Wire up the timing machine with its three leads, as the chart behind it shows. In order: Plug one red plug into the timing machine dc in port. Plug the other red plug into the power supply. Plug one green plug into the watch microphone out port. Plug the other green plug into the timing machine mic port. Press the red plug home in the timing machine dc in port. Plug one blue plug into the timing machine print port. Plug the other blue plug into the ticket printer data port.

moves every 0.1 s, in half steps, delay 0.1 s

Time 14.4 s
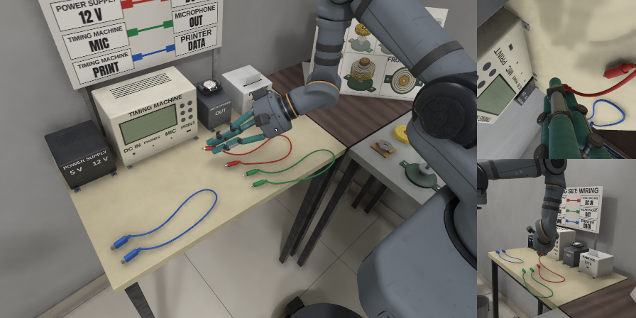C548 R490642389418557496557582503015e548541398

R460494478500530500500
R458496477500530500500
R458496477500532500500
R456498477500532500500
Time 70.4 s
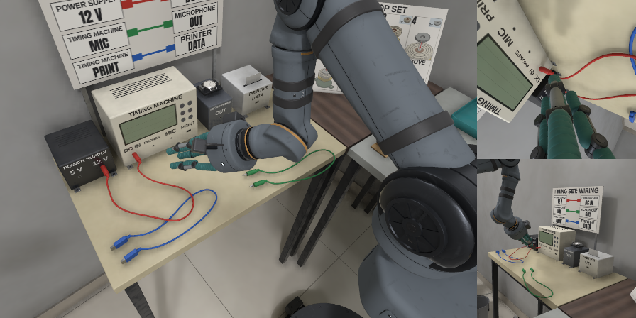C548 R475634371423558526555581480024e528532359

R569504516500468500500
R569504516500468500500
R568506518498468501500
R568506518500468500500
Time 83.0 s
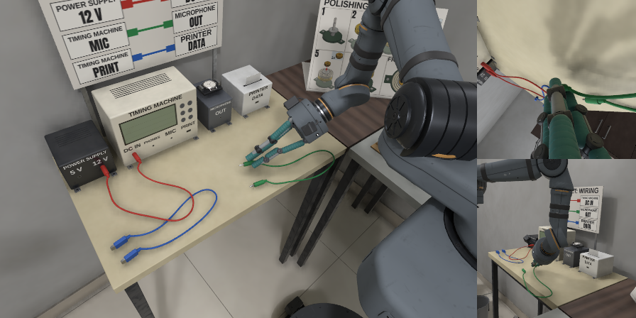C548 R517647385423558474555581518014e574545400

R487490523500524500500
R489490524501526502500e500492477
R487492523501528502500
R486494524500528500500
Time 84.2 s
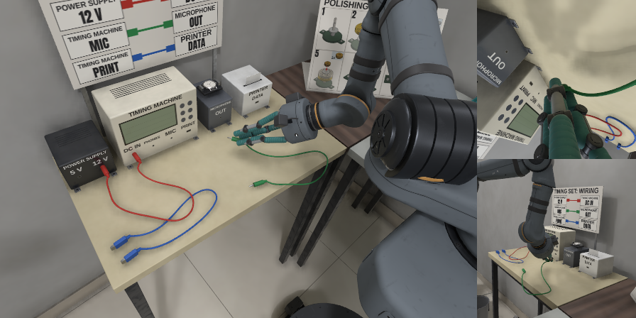C548 R509644402422558525555581482014e566542388

R487502523500532500500
R489504522500530500500
R490506523502528499500
R493504521502528499500
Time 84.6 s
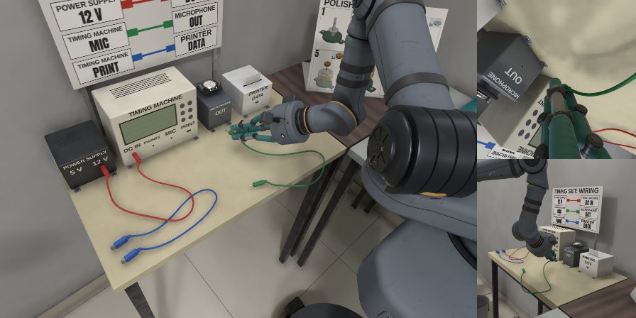C548 R507644407430558542549581470014e557543383

R492504516500528500500
R491504515500526500500
R492504516502524499500
R494502515502524499500
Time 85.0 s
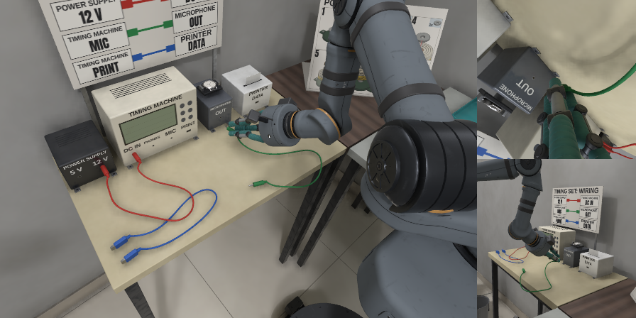C548 R505645411440558554543581461014e548544377

R494502512500522500500
R495502509500520500500
R495500509500516500500
R493500511500510500500
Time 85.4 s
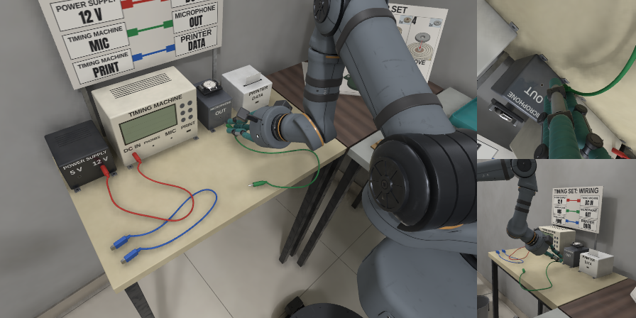C548 R504646413449558563537581455014e540544372

R492500512
R490500510
R492500509
R493500508
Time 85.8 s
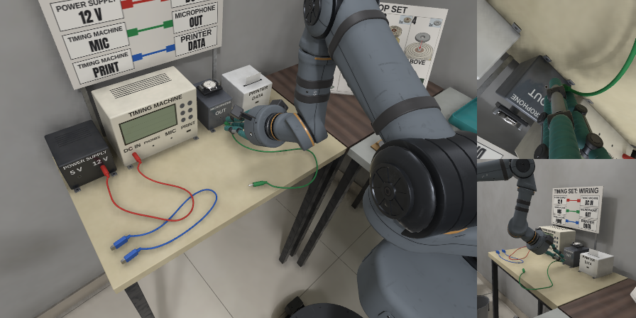C548 R502646415450558565535581454014e538544371

R496500508
hold
hold
hold
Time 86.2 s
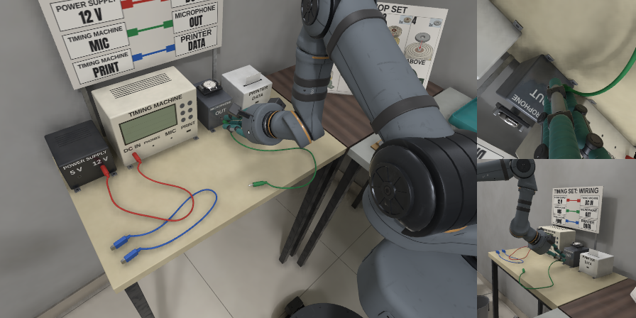C548 R501646417450558565535581454014e537544371

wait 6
R497500502500502500500
R495500507500504500500
R495500507
R495500507
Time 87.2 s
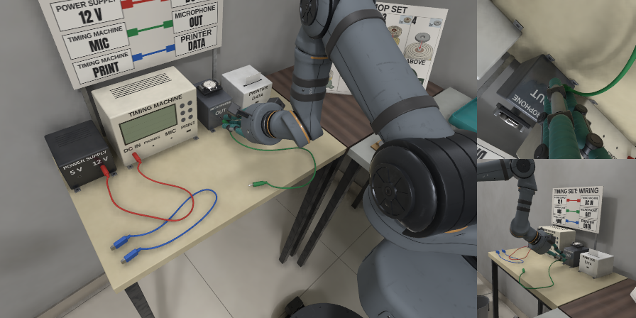C548 R501646417452558565534581453014e536544370

R498498507
R498498504
R498500504
hold
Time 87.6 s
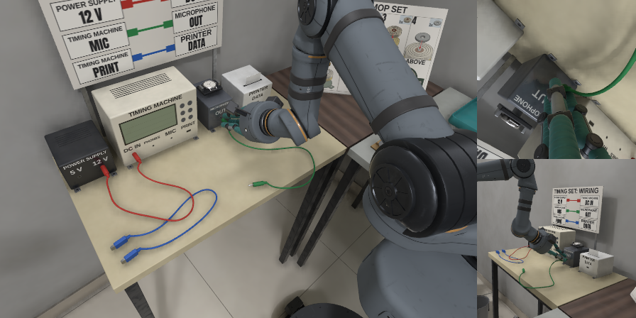C548 R500646418452558565534581453014e536544371

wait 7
R498500501
R497500502
R497500505
R495500507
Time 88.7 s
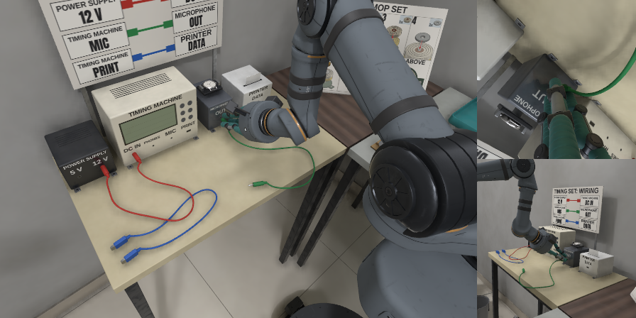C548 R500646419452558565534581453014e536543371

R493500508
R493500508
R493500508
R493500508
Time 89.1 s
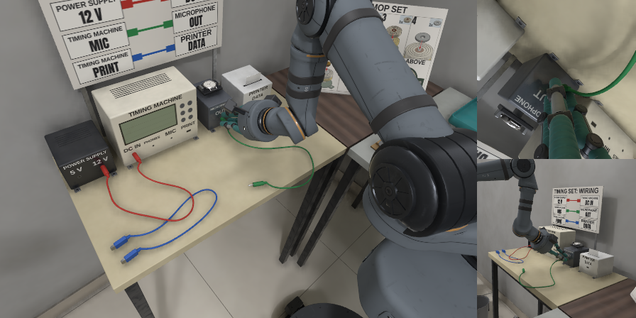C548 R499646419452559565535581453014e535543371

R492500509
R492502512
R490502513
R488502514503500500500
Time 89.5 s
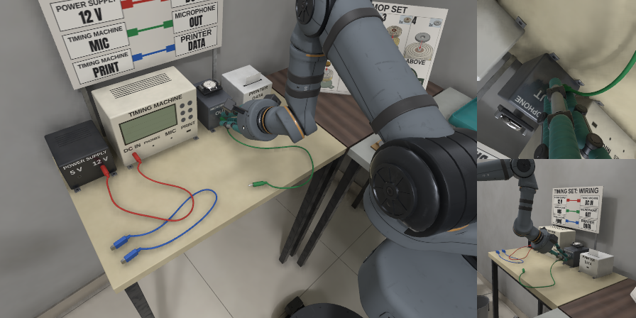C548 R499646420452559565535581452014e535543371

R488500514
R490500513
hold
hold
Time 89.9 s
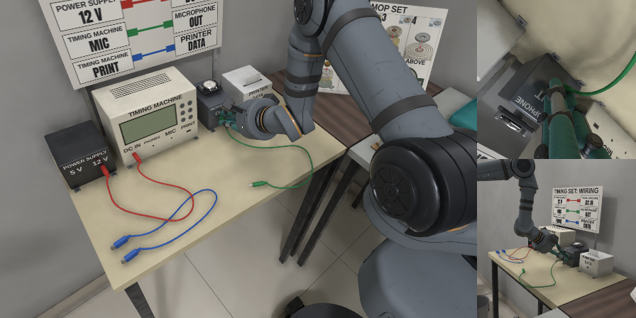C548 R499646421452559565535581452014e534543371

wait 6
R493500508
R494500505
R497500502
R497500500
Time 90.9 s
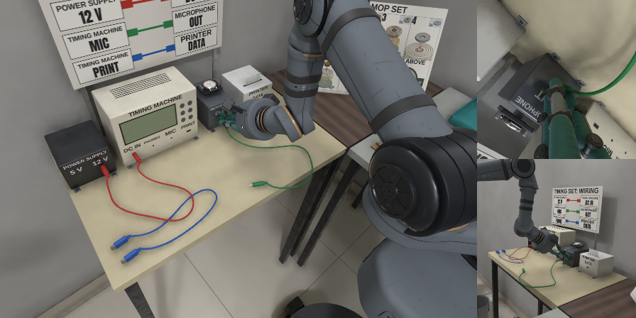C548 R499646420452559565535581453014e534543371

R499500498
R500500497
hold
hold
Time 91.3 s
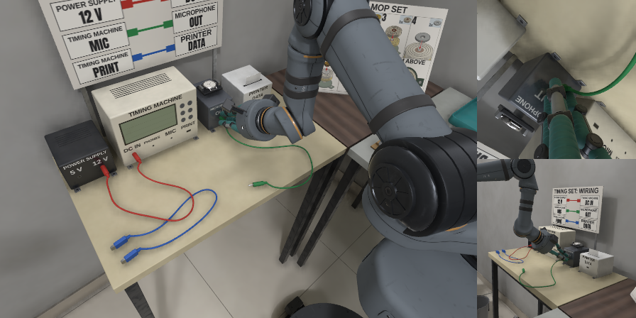C548 R499646420452558566534582453014e534544371

hold
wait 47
R500500497500500500514
R499500498500500500510
R500500500
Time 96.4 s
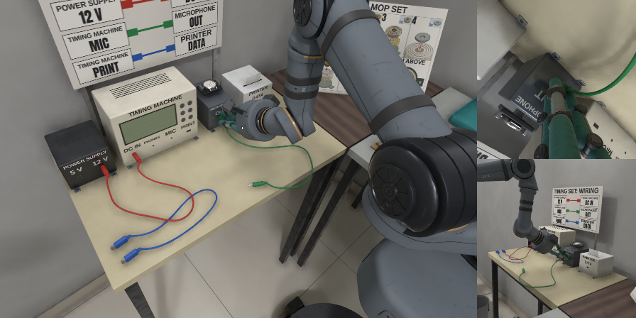C548 R499646420452558566534582454019e534544370

hold
hold
hold
R503496500
R506492495
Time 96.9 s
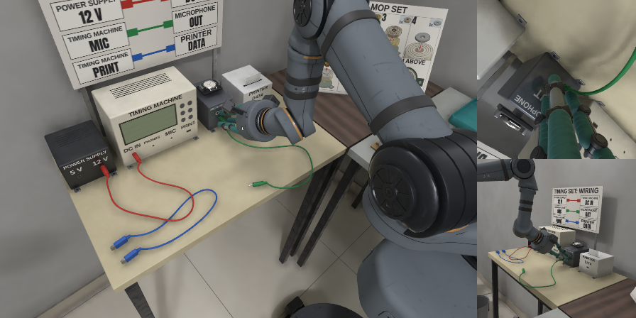C548 R498646420452558566534582454024e535544370

R507488489
R509486485
R510486484500496500500
R512488483500492500500
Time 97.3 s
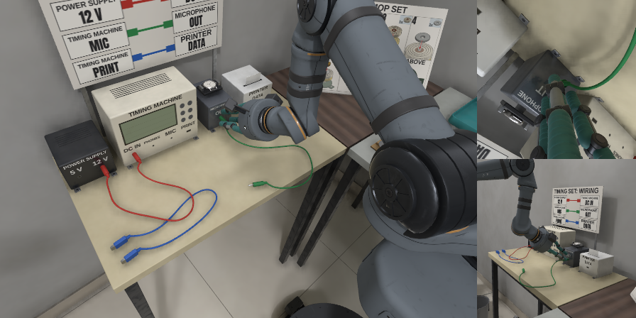C548 R500643418452558566534582454024e537541370

R512488480500488500500
R513486477500484500500
R516486475498480501500
R518488471498478501500
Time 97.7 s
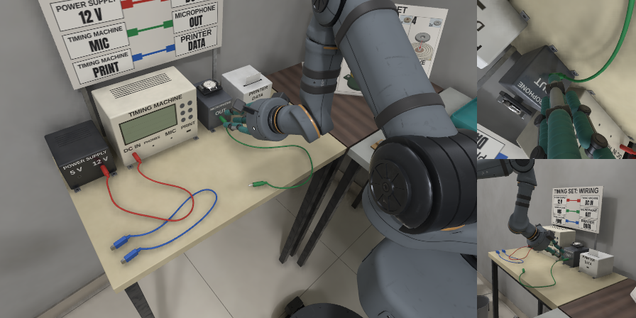C548 R503640413446558561539582457024e544538372

R522488470500476500500
R522488467500474500500
R524492466498474501500
R525494464498472501500
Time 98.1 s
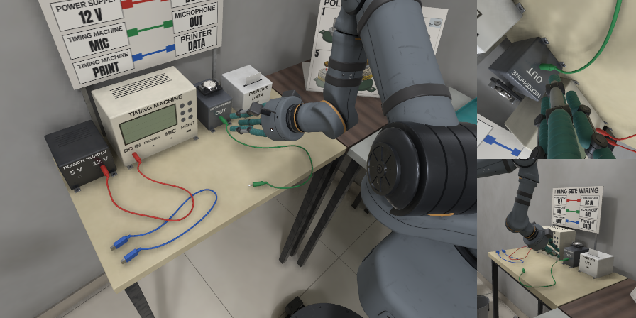C548 R508637406436558551546581465024e557536378

R524496463500470500500
R524496460500470500500e566498519
R524496460498470501500e563496509
R526498459498468501500
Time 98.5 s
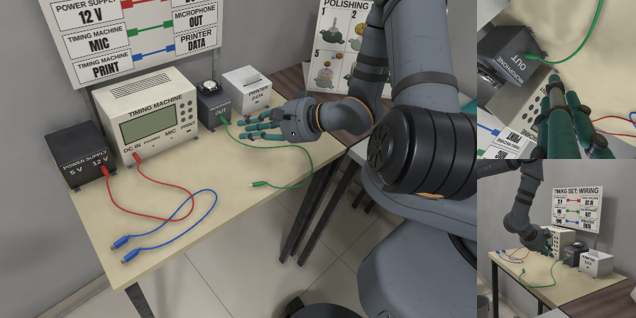C548 R513636398427558536552582475024e570535382

R527500460498468501500e557496511
R528502462500468500500
R527504460499468498500
R526504462497470500500
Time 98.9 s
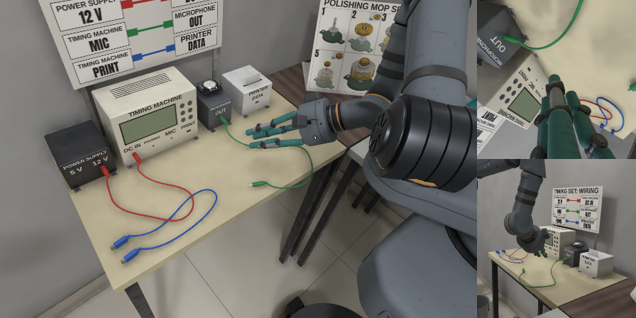C548 R519636390420557519556582487024e582535384

R524506466500470500500
R524508466500470500500
R521510465499472498500
R521510468499474498500
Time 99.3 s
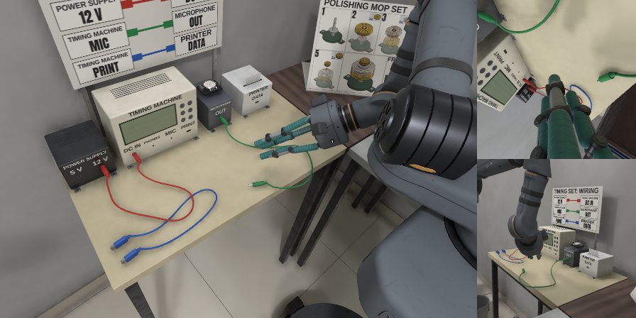C548 R524637382418557502557582500024e588536388

R518512471499476498500
R517514473500476500500
R513518477500478500500
R509520480500480500500
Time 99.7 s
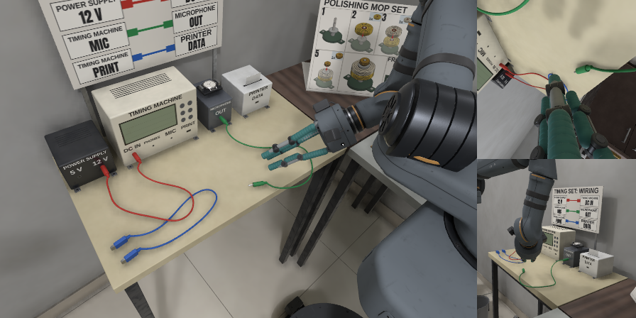C548 R528640376419557487557582510024e591539392

R503520482499484498500
R500518487499488498500
R497516492
R496514495
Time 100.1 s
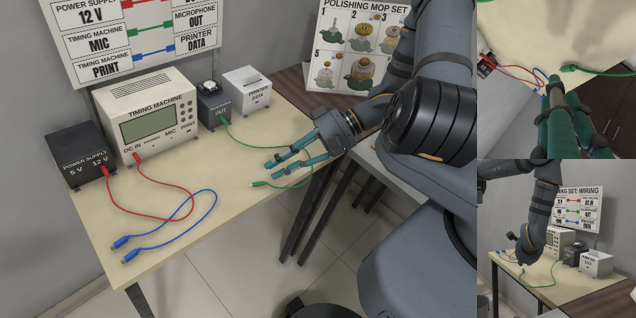C548 R529644373421557478555582515024e589543395

R498508497
hold
R500500500
hold
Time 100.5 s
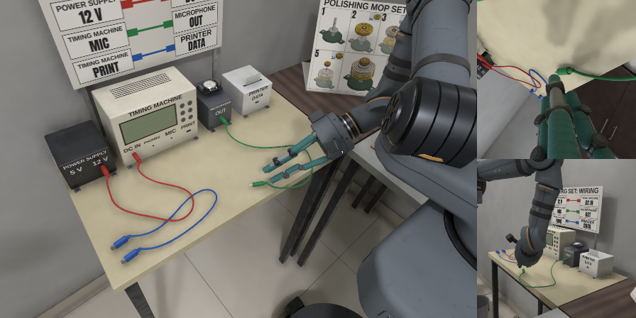C548 R529645372421558478556582515024e589544395

hold
R497502500
R496504501
R491506502
R490510500
R489512499500502500500
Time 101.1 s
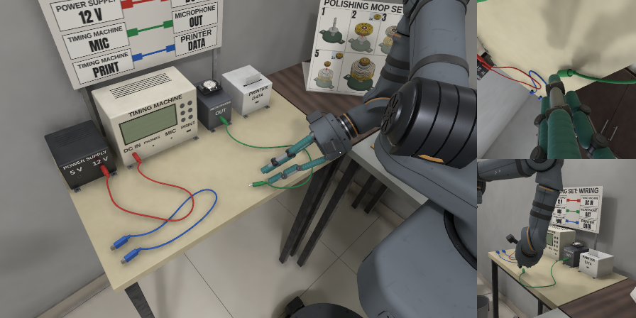C548 R527647372421558478556582515024e587546396

R490514497
R490514497
R490514500
R493514501
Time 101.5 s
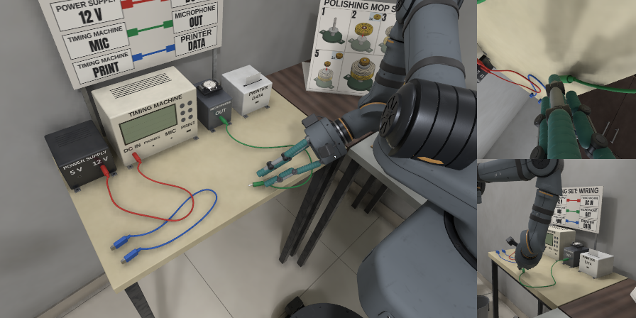C548 R525650372421557479555582515024e586549396

R494512499500502500500
R497510500
R499508498500500500495
R500506500
